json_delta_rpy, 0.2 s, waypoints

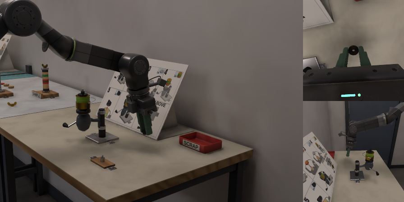R 802 91 71, 20 4 -98, 21 -98 0, 26. Camera 364 -1087 469, 35 91 -23, 93 -36 1

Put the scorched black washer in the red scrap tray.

{"arm": {"position": {"x": 30.7, "y": -8.5, "z": 16.5}, "rotation": {"roll": 2.1, "pitch": -8.7, "yaw": -0.2}, "grip": 0.20}}
